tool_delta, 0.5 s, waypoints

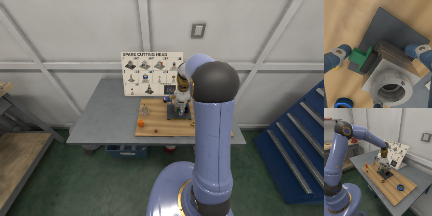R 107 565 499, 0 100 0, 0 0 100, 93, tips 0 -53 147, 47 27 147, -48 28 147. Base. Camera 647, 0 75 66, 100 0 0

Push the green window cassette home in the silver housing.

R500516501499500500497t500501500i500500500m503498500 B500500500
